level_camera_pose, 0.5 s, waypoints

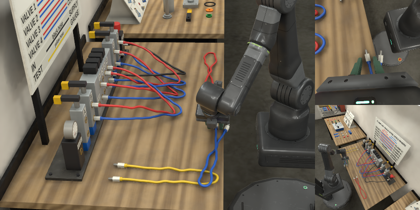R 154 1008 1405, 13 86 49, 97 0 -25, 32. Base. Camera 1025, -3 54 84, 100 5 0
R538752601513586549597500475032 B500500500

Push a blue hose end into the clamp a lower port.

R538752601513586549597500475000
